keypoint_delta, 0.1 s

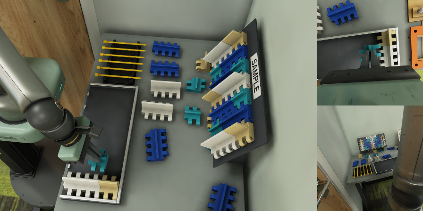R -168 794 341, 35 94 -5, -14 0 -99, 5. Base. Camera 1695, 0 84 54, 100 0 0

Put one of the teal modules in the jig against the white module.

R454501494498501498500501507
